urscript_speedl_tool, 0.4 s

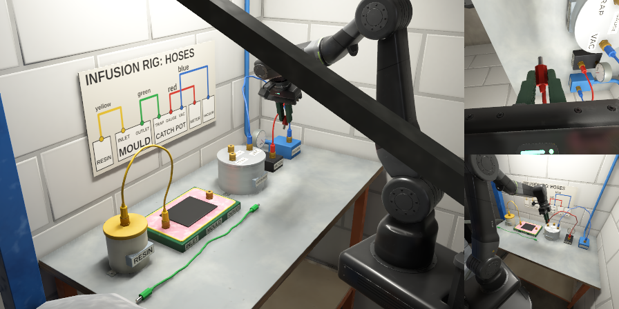R 169 482 1385, 17 95 25, -81 0 58, 17. Base. Camera 782, 0 40 92, 100 1 0

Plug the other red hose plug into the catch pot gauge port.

speedl(in_tool([0.006, 0.208, 0.034, 0.18, -0.58, 0.37]), a=5)
rq_move(255)
set_base([0.000, 0.000, 0.000])
